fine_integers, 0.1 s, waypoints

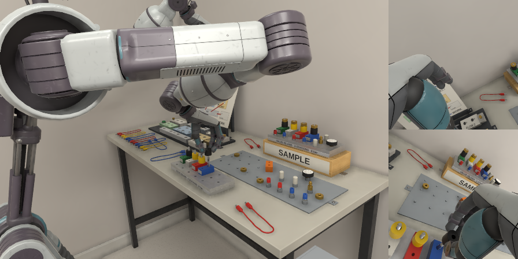R 548 -58 980, 3 -1 -100, 97 -26 3, 18, tips 22 38 153, 34 77 155, 8 77 154. L 752 159 1326, 0 0 -100, -100 0 0, 119, tips 22 14 152, 30 -130 154, 6 -130 154. Camera -125 -869 1372, 58 76 -29, 78 -62 -7
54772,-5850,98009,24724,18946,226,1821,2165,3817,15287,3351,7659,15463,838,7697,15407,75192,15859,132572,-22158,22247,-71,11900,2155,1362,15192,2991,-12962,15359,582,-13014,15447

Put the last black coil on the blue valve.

54575,-5759,97610,24585,18848,267,374,2182,4681,15077,3268,7168,15330,823,7224,15225,75172,15885,132550,-22088,22158,-188,11900,2155,1362,15192,2991,-12962,15359,582,-13014,15447
